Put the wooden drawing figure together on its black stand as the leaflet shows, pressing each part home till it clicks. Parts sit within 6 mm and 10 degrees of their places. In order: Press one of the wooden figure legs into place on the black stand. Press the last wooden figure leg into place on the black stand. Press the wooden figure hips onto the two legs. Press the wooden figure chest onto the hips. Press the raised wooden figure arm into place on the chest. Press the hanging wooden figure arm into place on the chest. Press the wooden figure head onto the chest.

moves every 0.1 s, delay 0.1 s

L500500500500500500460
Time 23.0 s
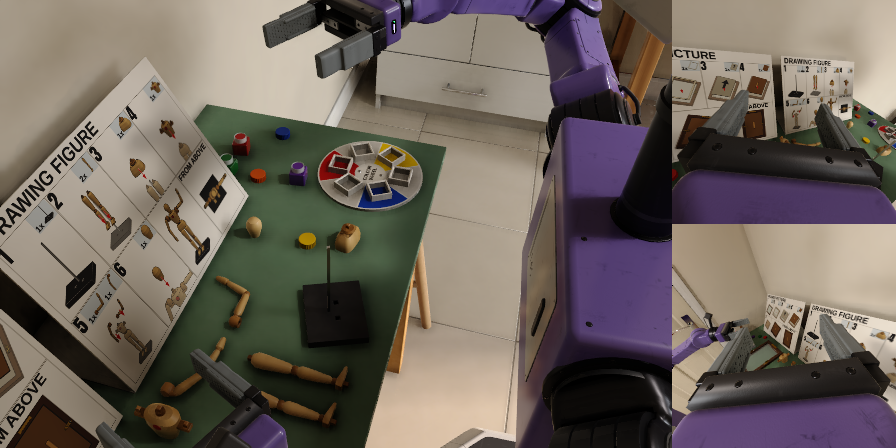C545 R490597421422507438438507578094e598623499 L460634330426507567567502574094e559654239

L496503506499500499460
L490508515498499497463
L484515529496498494500
L479521542494497492500
L480525551493496491500e432413507
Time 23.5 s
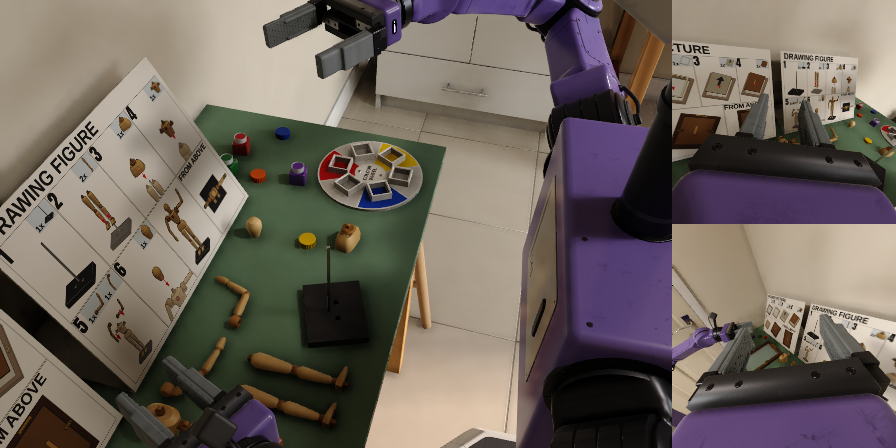C545 R491597421422507438438507578094e598623499 L456637336426512566567501574043e553651238

L482526555492495490500e428392522
L491527559492496490500e430395539
L501528564493496490500
L513529565493497490500
L524530562493497489500
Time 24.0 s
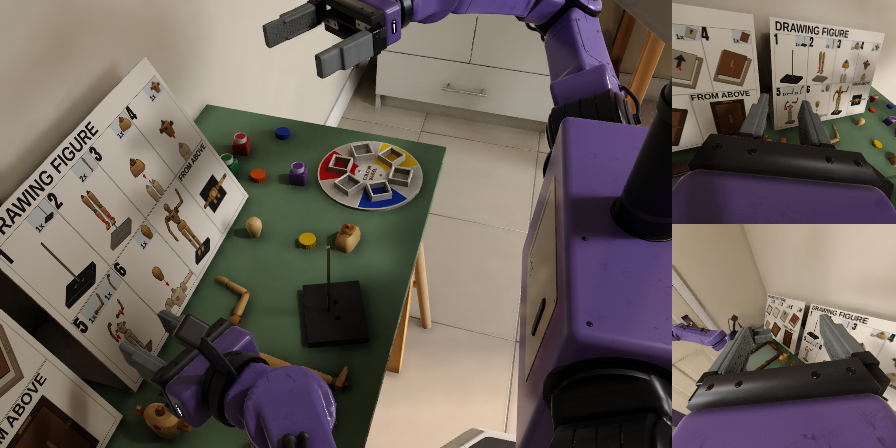C545 R490597421422507438438507578094e598623499 L451648358425529559562501578043e526615247

L530531557492496488500
L532532554492496488500
L527532553491496488500
L519532554492496488500
L511528550493496490500
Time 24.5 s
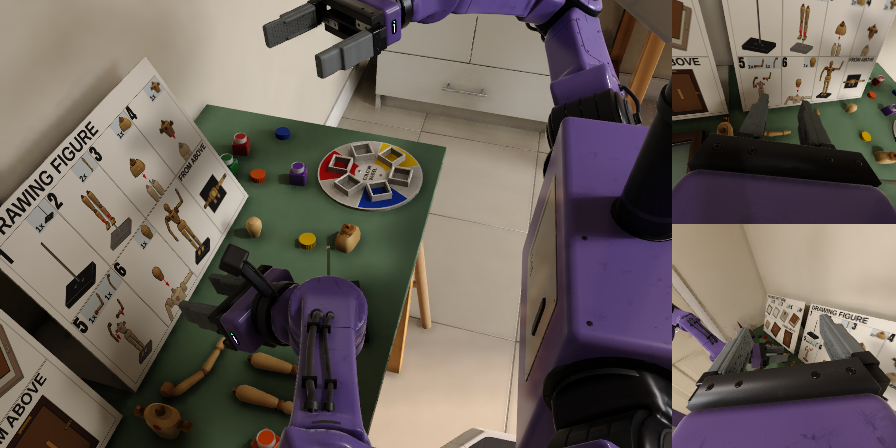C545 R490597421422507438438507578094e598623499 L462660381428547551558500582043e507598275

L507522542494497491500
L504514529
L503507515
L501503505499500499500
hold
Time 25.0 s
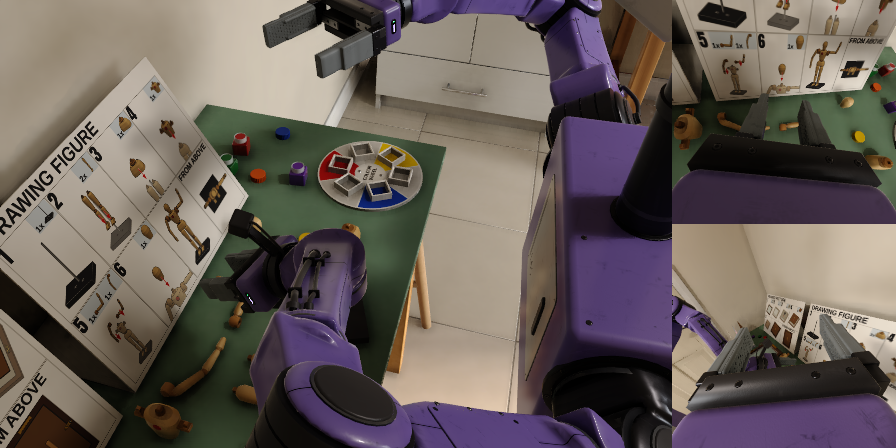C545 R490597421422507438438508578094e598623499 L464668395431557545555500584043e500595297

L500500500
hold
B499500501
B490500508
B476500521
R503498498 L502498498 B461499535
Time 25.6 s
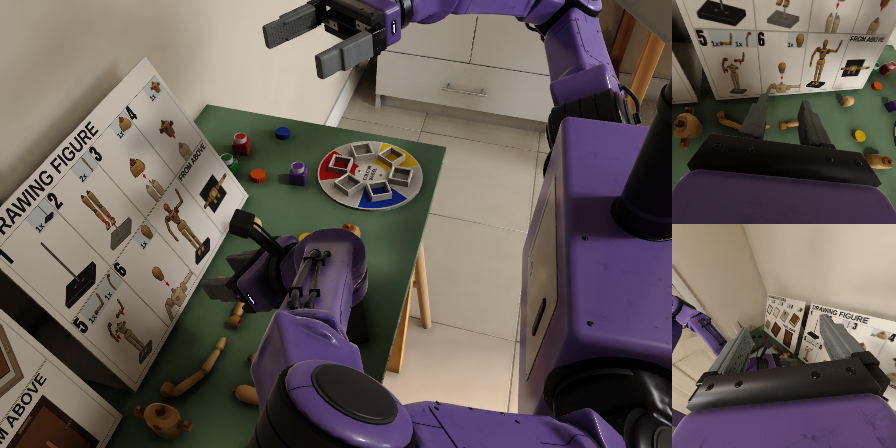C545 R491598420422507437438508578094e599623499 L465668394431558544554500584043e502595296

B450498546
B443497551
R501500499 L501499499 B442497551
B447498545
B457498536
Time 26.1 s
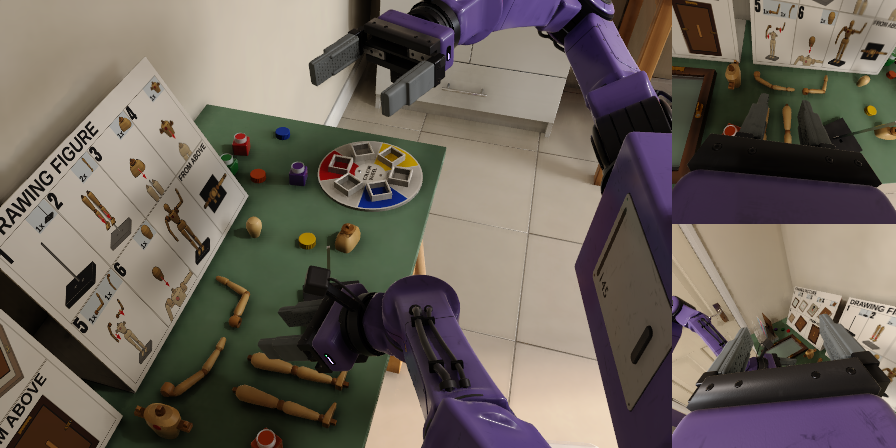C545 R509597399433507426426507567094e602623494 L487668369425557533540500592043e539595278

B471499525
R497501501 L497502501
hold
hold
L499501501
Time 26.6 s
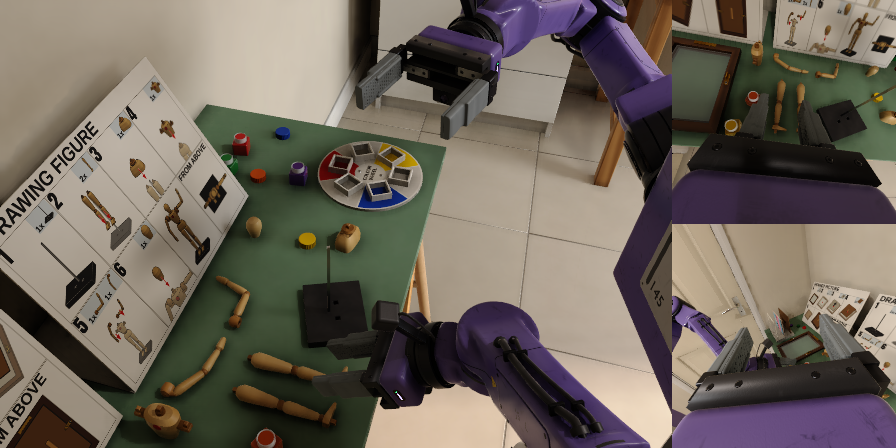C545 R519597390439507421421507561094e605623492 L500667358423557527533500594043e558595272

hold
R502499500
hold
hold
hold
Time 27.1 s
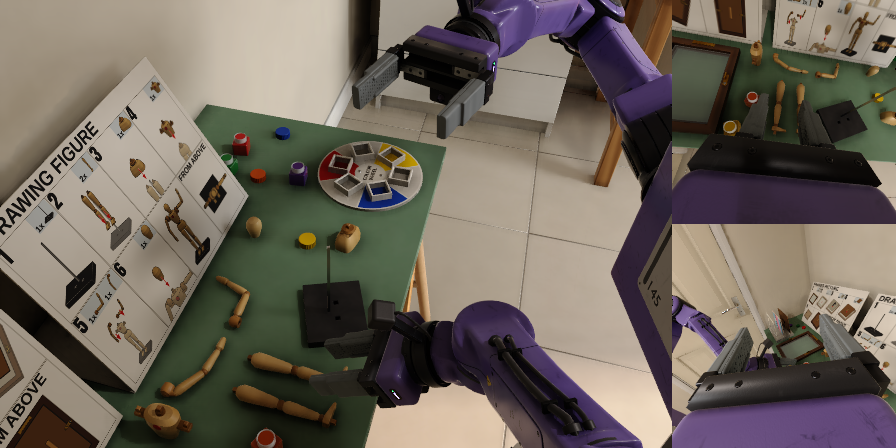C545 R519597390439507421421507561094e605623492 L499668359423557527533500594043e558595272

hold
L500512499
L500524499
L500534498
L500535498
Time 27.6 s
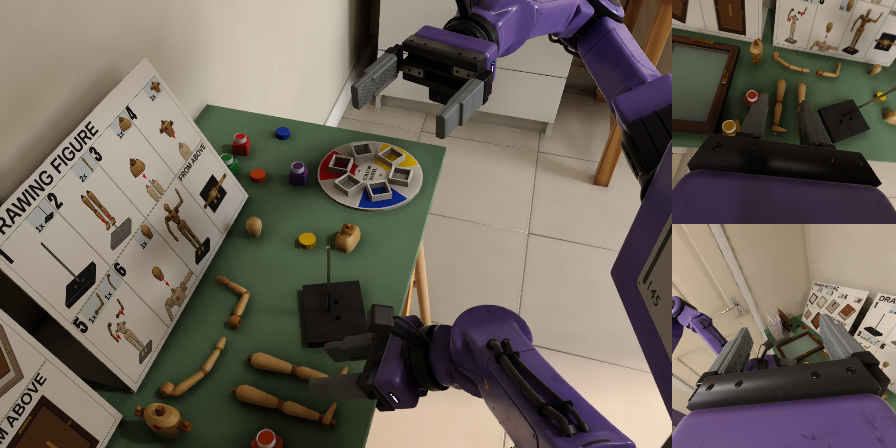C545 R519597390439507421421507561094e605623492 L499671358423557527533500594043e557597273

L500529498
L501521499
L501513499
L501508499
hold
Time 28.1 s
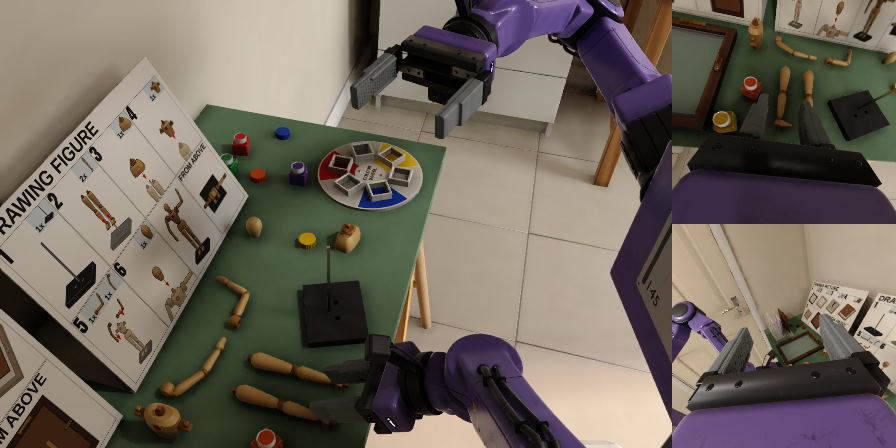C545 R519597390439507421421508561094e605623492 L499682358423557527533500594043e553603274

hold
hold
hold
L495506502
L489513504
L484520506
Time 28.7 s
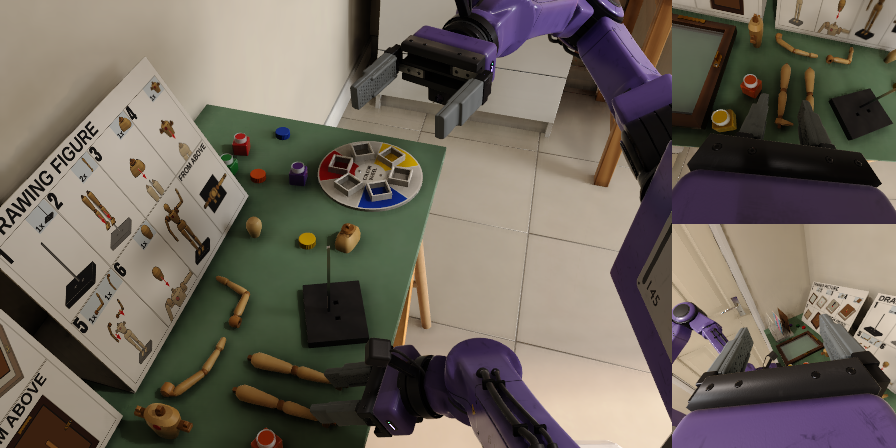C545 R519597390439507421421507561094e605623492 L499683358423557527533500594043e552604275

L482523507
L482523507
L482522506501499500500
L484521506
L485519505
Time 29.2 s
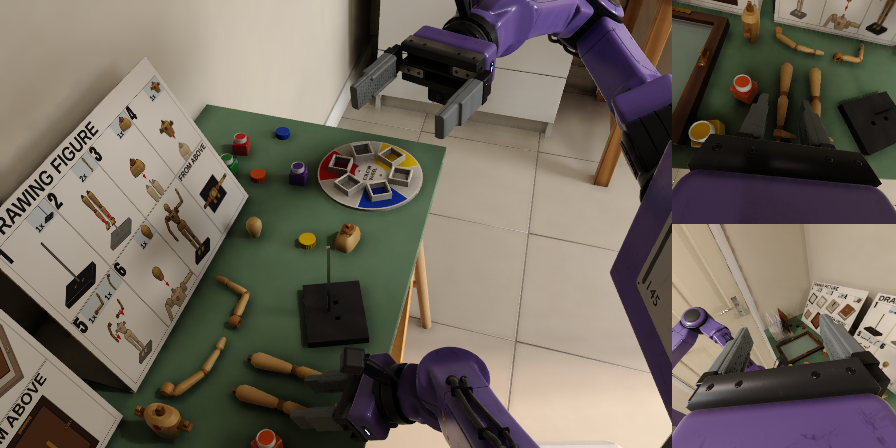C545 R519597390439507421421507561094e605623492 L492691361423557527533500594043e548611279

L490513504
L495507502
hold
hold
hold
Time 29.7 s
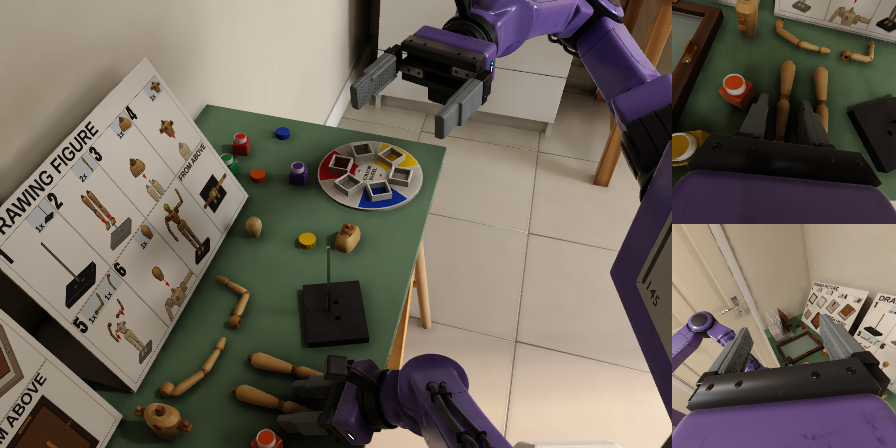C545 R519597390439507421421507561094e605623492 L488697362422557527532500595043e546615281

hold
L500500500500500500460
L500500500500500500460
L500500500500500500472
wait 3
L500491500
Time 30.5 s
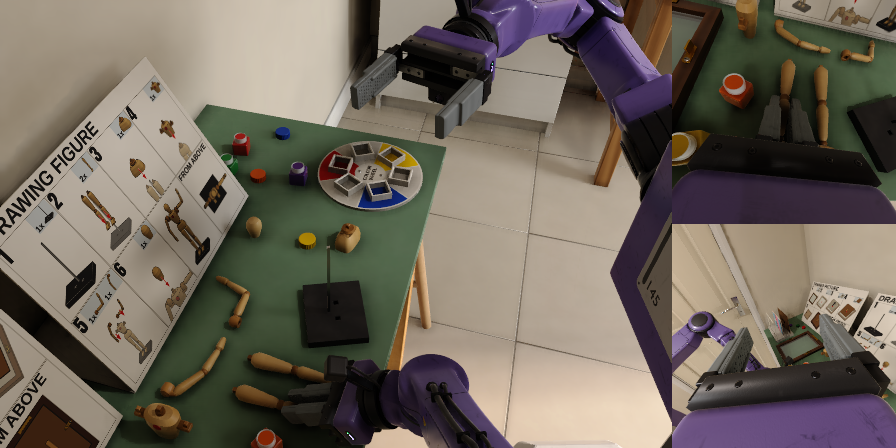C545 R519597390439507421421508561094e605623492 L488697362422557527532500595015e546616281

L500482500
L500472500e507479496
L500467500
L500468500
L500473500
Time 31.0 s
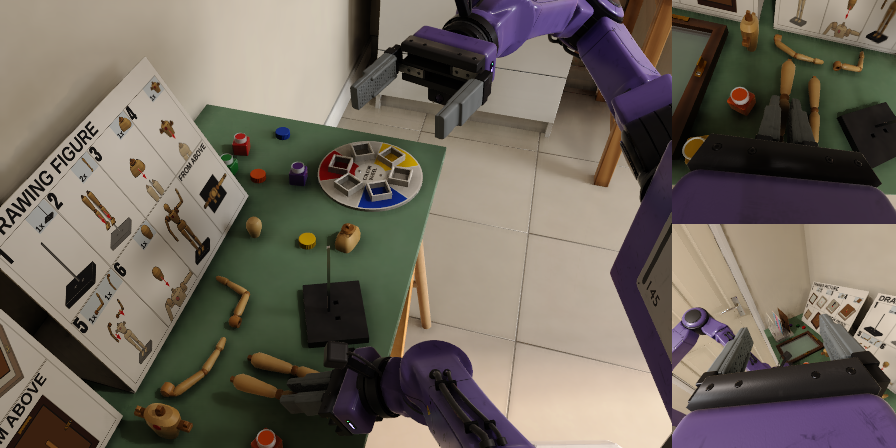C545 R519597390439507421421508561094e605623492 L488688362422557527532500595015e548610280

L500483500
hold
hold
hold
hold
R499503500500501496460 L501496501501503503500
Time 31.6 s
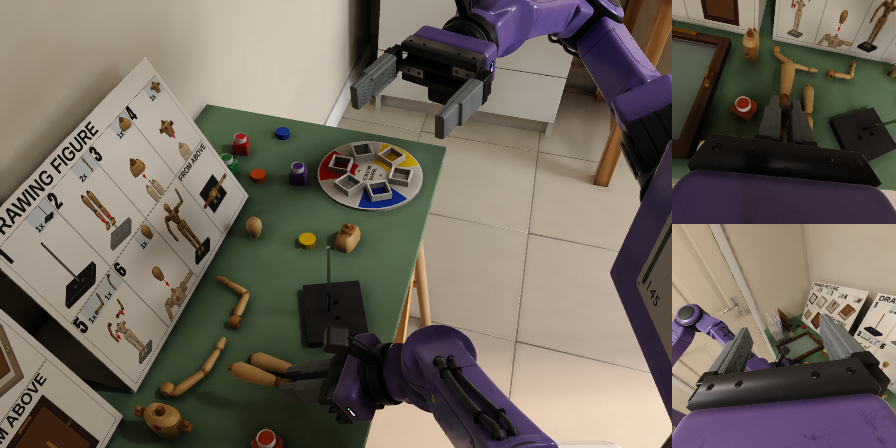C545 R519597390439507421421508561094e605623492 L488683362423557527532500595015e550606279

R497507500500503492460 L502492503502506507500
R495512500500505486471 L504487505503509512500
R493516500500506482500 L505483507504511516500
R492518500500507479500 L506481508504513518500
R492519501499507478500 L506479509505514519500
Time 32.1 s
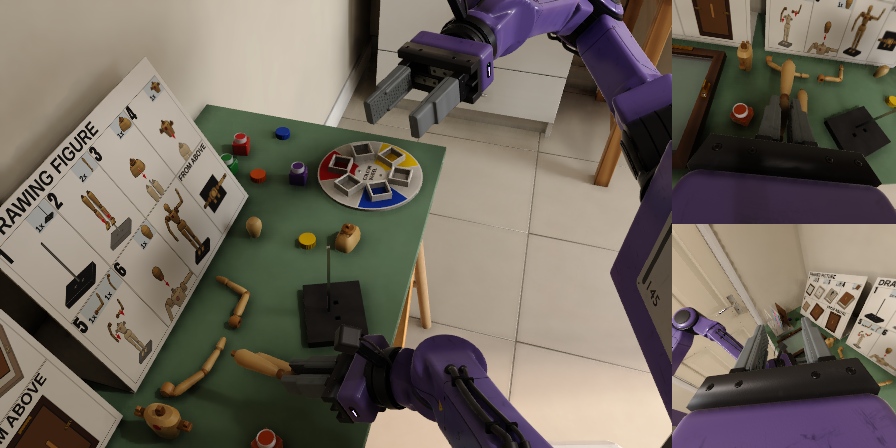C545 R517601390437515423425517564048e604621492 L489679363419548535540501592015e550607276

R493520501500507477500 L507479509505514519500
R493520501500508477500 L508479509505514519500
R493519500500508477500 L509479509505514520500
R493519500500508477500 L509479509505515520500
R493519500499507477500 L510479508505515520500
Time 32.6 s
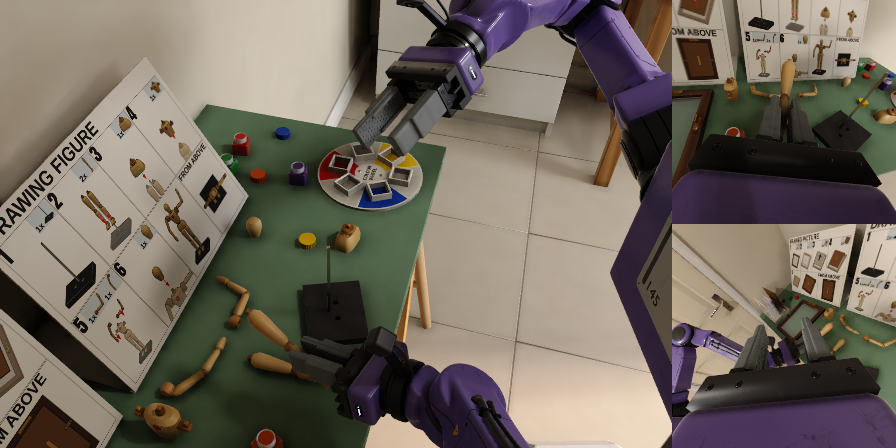C545 R514609391438534430442539571048e601615490 L492671367418524553556508583015e551612269

R494520501500507477500 L509479508505515520500e503517485
R494520501500507477500 L510479508505514520500
R494520501500507477500 L510479508505514519500
R494519500500508477500 L511479508505514519500
R495518500500508478500 L511479507505515519500
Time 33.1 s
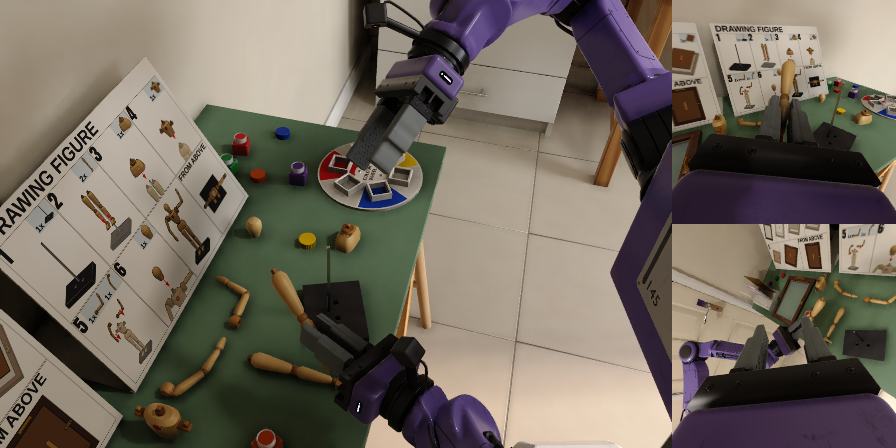C545 R511617391445553435465555575048e596608487 L496662371428498569567520571015e552619263

R495518500500508478500 L511479507505515520500
R495518500500507478500 L512479507505515520500
R495518500499507478500 L512481507505514519500
R495517500499507478500 L512482507505513518500
R496515500500506481500 L510485506504512516500
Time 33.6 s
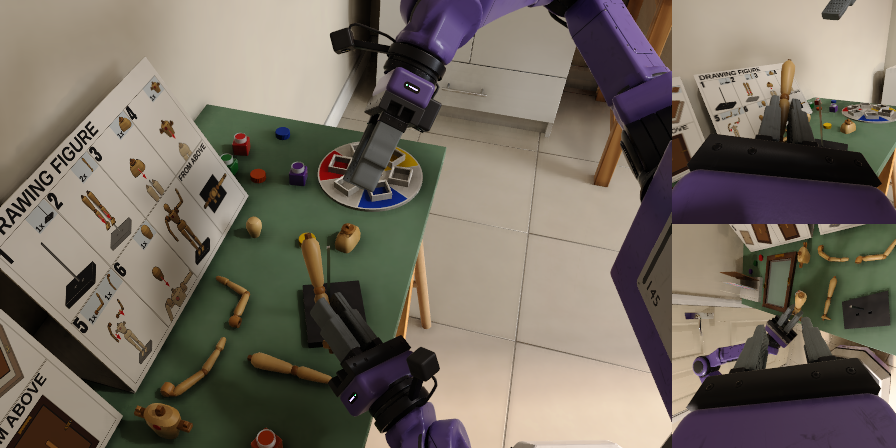C545 R509624391458568440492563578048e590602482 L500654373447476581573535559015e553624261

R497511500500505485500 L509487505503510513500
R499508500500503490500 L507490503502507509500
R499505500500502494500 L505493502502505506500
R500503500500501496500 L503496501501503504500
R500502500 L501498501
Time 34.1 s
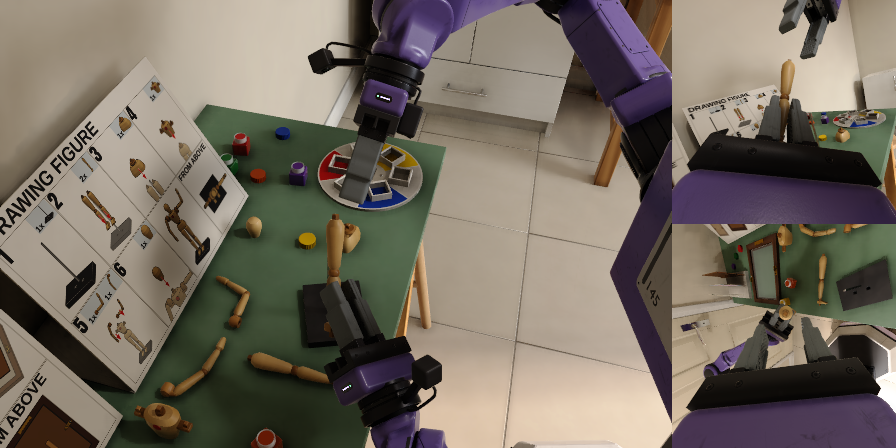C545 R508629391469576442510563577048e586600479 L504649375463464586573545551015e552625262

L500499500
hold
hold
hold
R497506495
R495512491
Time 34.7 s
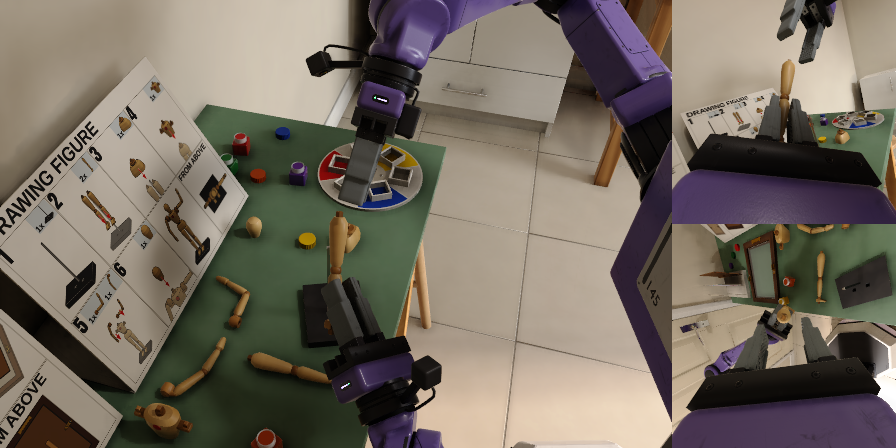C545 R508629391470576443511563577048e586599479 L504648375465463586573547550015e552625262

R493518487
R492520485499501500500
R492520485
R493518487
R495513491
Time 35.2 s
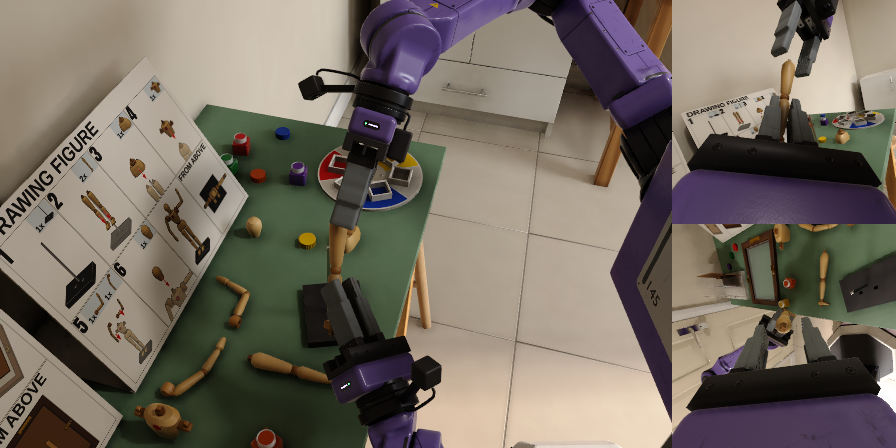C545 R505636386470576442512563577048e582599477 L504648375465463586573547550015e552625262

hold
R499502498
R500500499500500500460
R500500500500500500460
R500500500500500500473
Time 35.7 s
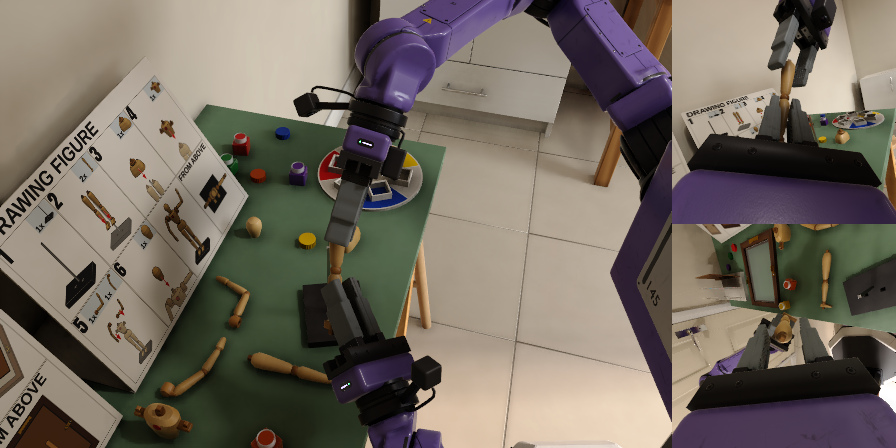C545 R504639384470576442512563576028e580599475 L504648375465463586573547550015e552625262

hold
hold
hold
L500500500501500500537
hold
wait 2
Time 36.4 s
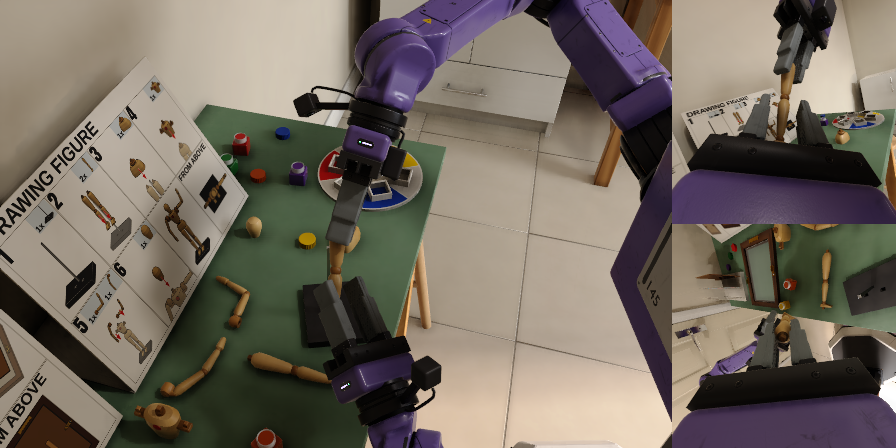C545 R504639384470576442512563576020e580599475 L504648375465463586573546550051e552625262

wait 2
R498497507 L508499490
R496495514501501499500 L517498478
R495499518505505498500 L526498462
R498507516509509496500 L532500450e535498454
R501517511513512494500 L532503443500500501500e542500451
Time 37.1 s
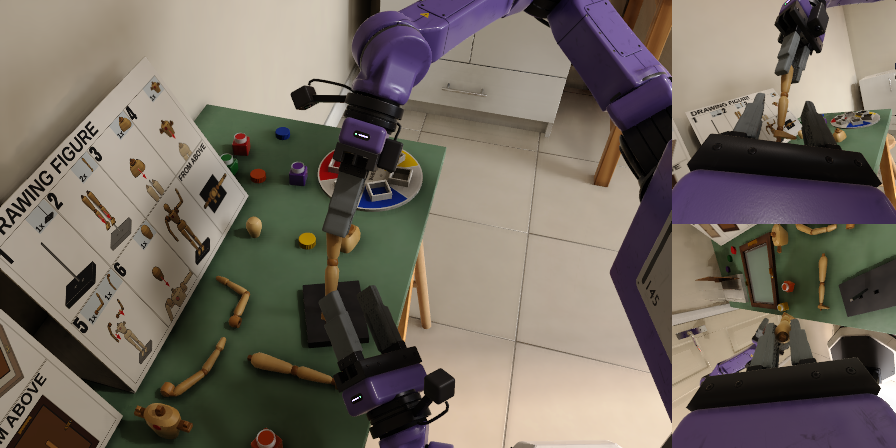C545 R503638387470577443514562577020e581599476 L508648370464463586573546550052e555624257

R504522507516514493500 L529506441e546504453
R505526505517515492500 L524507449
R505526505517516492500 L518506460
R506527505517516492500 L511504475
R506526505517516493500
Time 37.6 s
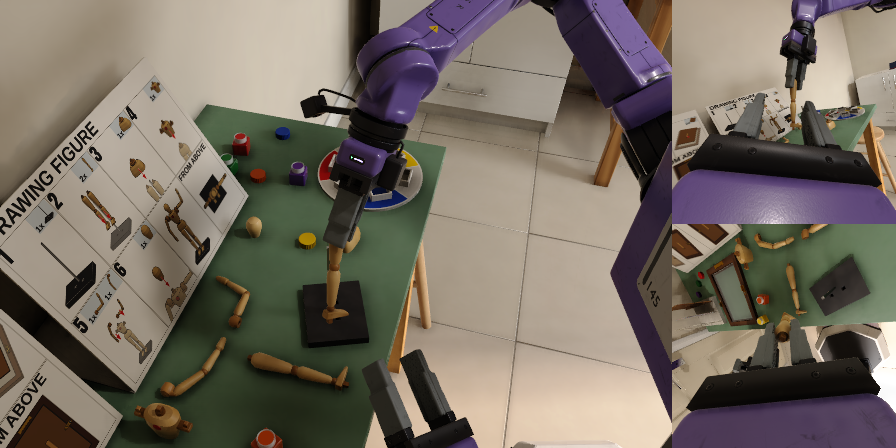C545 R504647391469589466534543583020e579592469 L519650348464463586572547551052e572625239

R506526506518516493500
R506525506517516493500
R507525505517516492500
R507524505516516493500
R507521504514514494500
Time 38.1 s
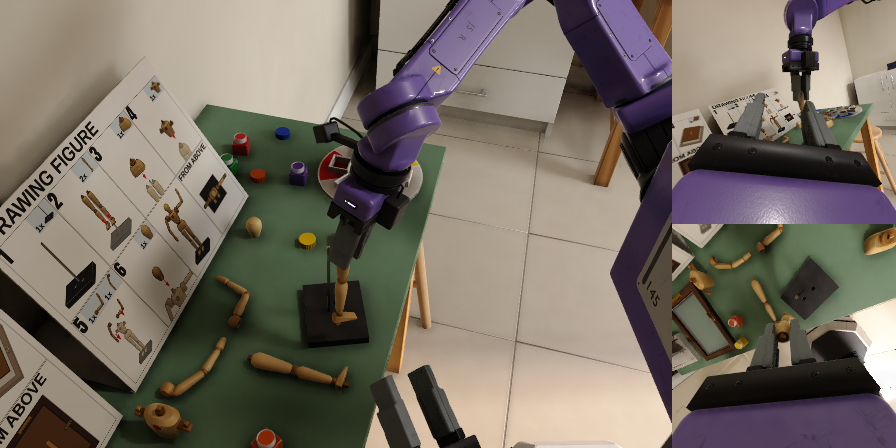C545 R506657393475597495556519580020e574583456 L520651345465463586573547550052e575625237

R506516503512511495500
R504511502508508496500
R503507501506505497500
R502505501
hold
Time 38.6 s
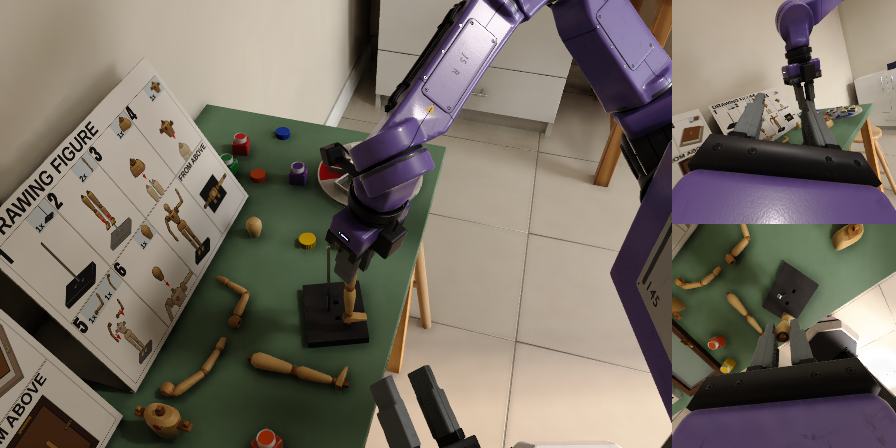C545 R509664394482597514569502572020e570581446 L520651345465463586573547550052e575625237

hold
hold
R500500500
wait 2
R495501505500501500500
R491502510
R488503513501502500500
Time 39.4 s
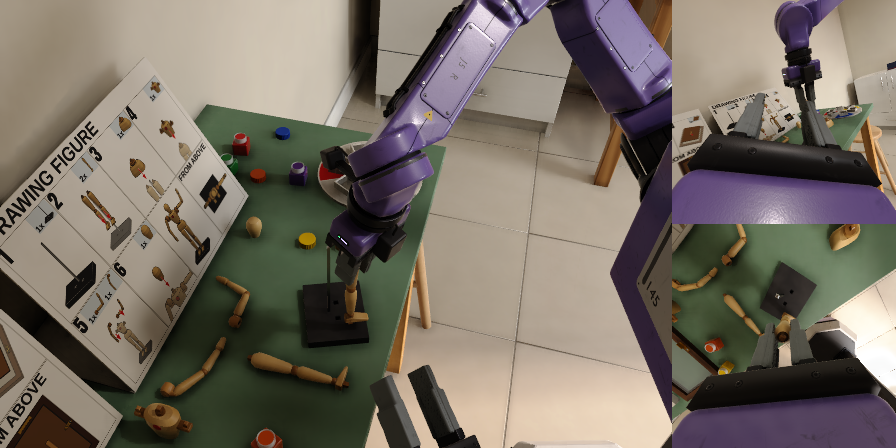C545 R509665394483597516570501572020e569581445 L520651345465463586573547550052e575625237

R488504512
R492505508
R495506504
hold
hold
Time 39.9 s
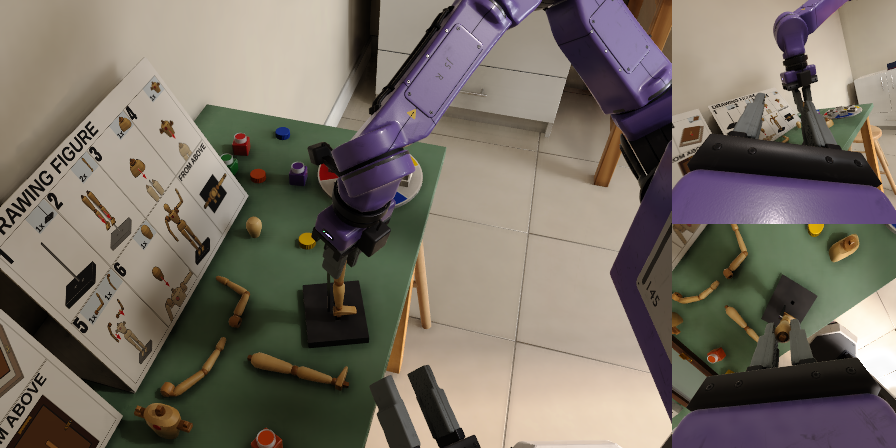C545 R504666399484597517571500571020e568582445 L520651345465463586573547550052e575625237

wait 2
R501501500
hold
R501503500e500498498
R500505500
R500506500
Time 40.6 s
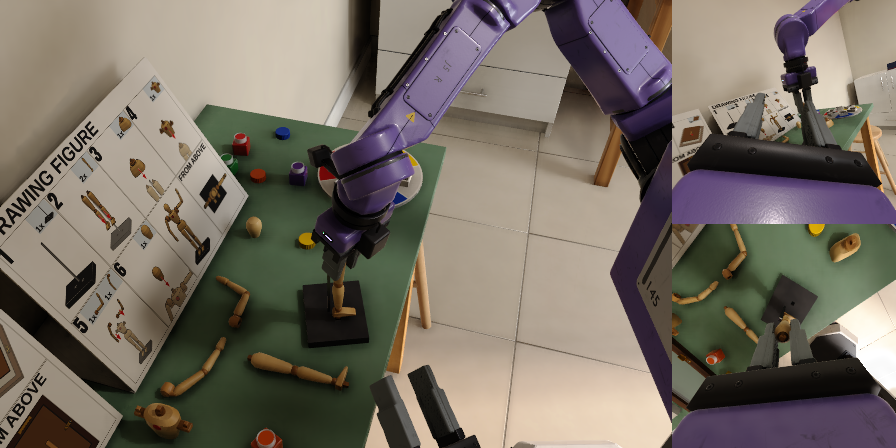C545 R504667399484597517571500571020e568582445 L520651345465463586573547550052e575625237

R500507500
R500508501
R500508501
hold
hold
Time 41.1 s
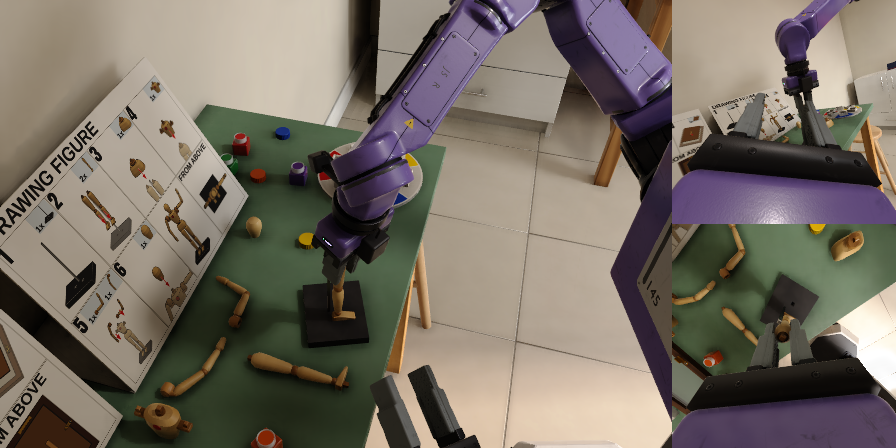C545 R504670399483597517571500570020e567583445 L520651345465463586573547550052e575625237

hold
R500502500
R501499500500500500500
hold
hold
hold
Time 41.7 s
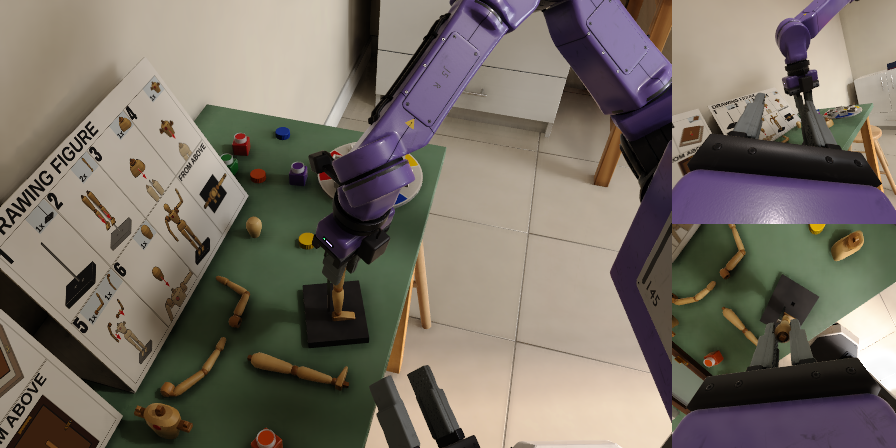C545 R505670399483597517571500570020e567583445 L520651345465463586573547550052e575625237

hold
hold
R501498500500500500514
R501498500500500500513
R500499500
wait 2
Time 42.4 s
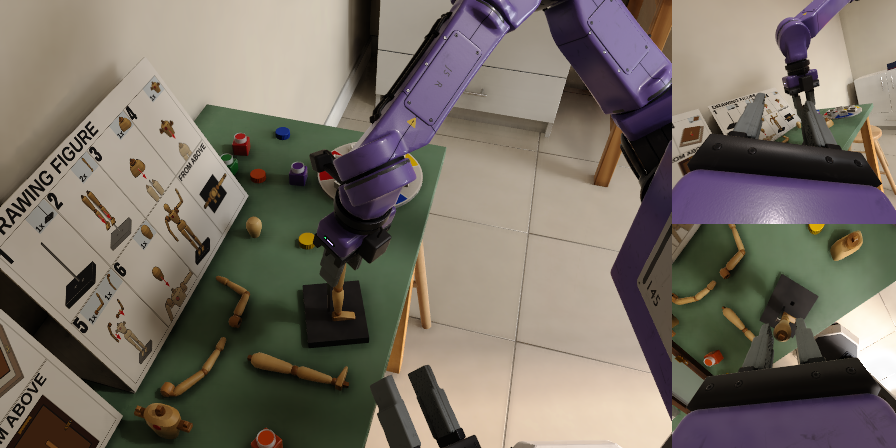C545 R505669399483597517571500570033e567582445 L520651345465463586573547550052e575625237

hold
hold
R502488498 L498503503499498496490
R504475497 L495507507498495492500
R506461496500499501500 L492511511497491488500
R507453497500497502500 L491514514497488485500
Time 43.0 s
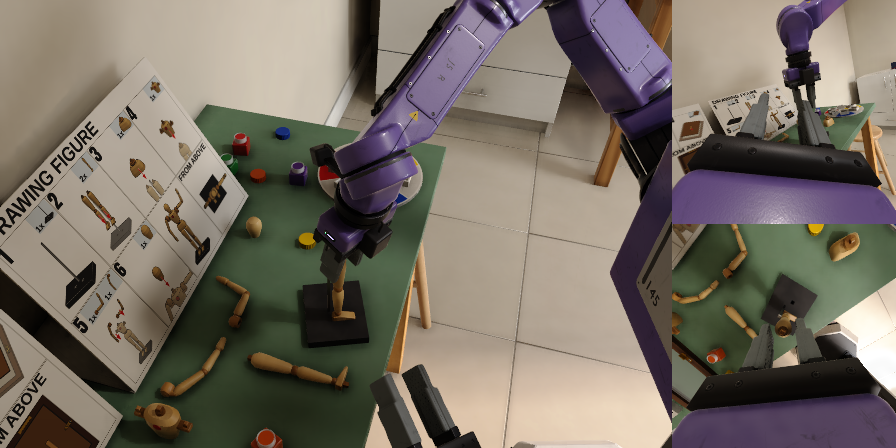C545 R505665398483597517571500570033e569581445 L519652346460465585573544552042e574625238

R507448500501492506500 L489516516496486482500
R507445504503488509500 L489518517496486481500
R508445507504484512500 L489519517495486480500
R508445508505482513500 L489519517495485480500
R508446508504481514500e532498527 L489520517495485480500
